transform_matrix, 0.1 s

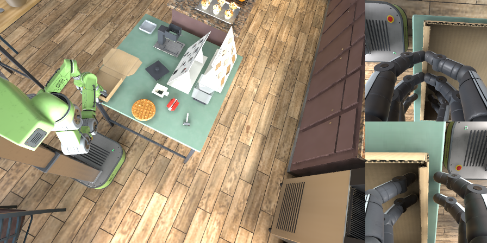R 382 -5 777, 1 1 -100, -100 -3 -1, 24, tips 19 -21 146, 18 18 146, -18 18 146, -18 -22 146. L 386 99 826, 1 -2 -100, 100 3 1, 0, tips 18 3 145, 18 -6 145, -18 -7 146, -18 3 144. Base. Camera -22 -723 2064, 38 7 -92, 43 -89 11
right matrix: 0.033 -0.999 0.007 0.382 -0.999 -0.033 0.006 -0.005 -0.005 -0.007 -1.000 0.777; gripper: 0.024; thumb: 0.019 -0.021 0.146; index: 0.018 0.018 0.146; middle: -0.018 0.018 0.146; ring: -0.018 -0.022 0.146
left matrix: -0.031 0.999 0.012 0.386 0.999 0.031 -0.015 0.099 -0.016 0.012 -1.000 0.826; gripper: 0.000; thumb: 0.018 0.003 0.145; index: 0.018 -0.006 0.145; middle: -0.018 -0.007 0.146; ring: -0.018 0.003 0.144
base: 0.000 0.000 0.000

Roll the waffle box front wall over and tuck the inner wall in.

right matrix: 0.033 -0.999 0.002 0.384 -0.999 -0.033 0.006 -0.005 -0.006 -0.003 -1.000 0.775; gripper: 0.031; thumb: 0.019 -0.025 0.147; index: 0.018 0.021 0.146; middle: -0.018 0.021 0.146; ring: -0.018 -0.026 0.147
left matrix: -0.034 0.999 -0.007 0.382 0.999 0.034 -0.006 0.099 -0.006 -0.007 -1.000 0.808; thumb: 0.018 -0.020 0.130; index: 0.018 0.029 0.121; middle: -0.018 0.031 0.121; ring: -0.018 -0.030 0.122
